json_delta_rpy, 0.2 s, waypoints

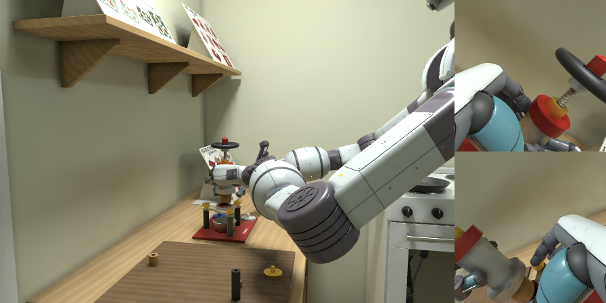R 783 -173 140, -13 94 -31, 99 14 0, 42, tips 22 15 153, 21 101 155, 8 54 92. L 776 -126 206, 41 -85 -34, -90 -44 -1, 41, tips 21 -25 153, 30 -86 154, 6 -87 155. Base. Camera 281 1089 457, 37 -92 -12, -93 -37 -1

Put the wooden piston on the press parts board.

{"right": {"position": {"x": -1.5, "y": 5.7, "z": -1.0}, "grip": 0.31, "thumb": {"thumb_x": -0.1, "thumb_y": 2.3, "thumb_z": 0.0}, "index": {"index_x": 0.5, "index_y": -1.6, "index_z": 0.0}, "middle": {"middle_x": 0.4, "middle_y": -0.1, "middle_z": 0.1}}, "left": {"position": {"x": -0.8, "y": 0.5, "z": 2.3}, "rotation": {"roll": -0.1, "pitch": 0.0, "yaw": 0.0}, "grip": 0.22, "thumb": {"thumb_x": 7.3, "thumb_y": -44.8, "thumb_z": -15.9}, "index": {"index_x": -0.5, "index_y": 29.7, "index_z": -9.9}, "middle": {"middle_x": 0.1, "middle_y": 15.8, "middle_z": -5.9}}, "base": {"forward": -0.1, "left": -0.1, "turn_left": 0.0}}
